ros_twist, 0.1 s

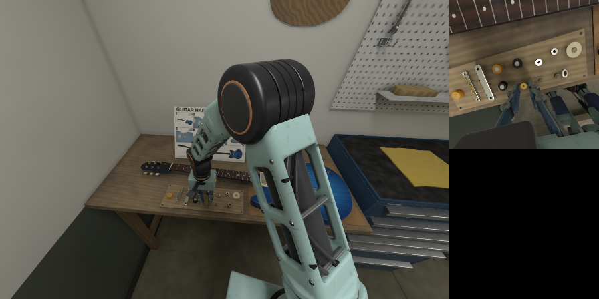R 340 334 47, 0 0 -100, 16 -99 0, 24. Base. Head 15 42. Camera 1 157 687, 72 19 -67, 26 -97 0

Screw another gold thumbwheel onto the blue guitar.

twist: {linear: {x: 0.003, y: 0.006, z: -0.025}, angular: {x: 0.00, y: 0.00, z: 0.00}}
gripper: {position: 0.024}
cmd_vel: {linear: {x: 0.000, y: 0.000}, angular: {z: 0.00}}
head: {pan: 0.00, tilt: 0.00}
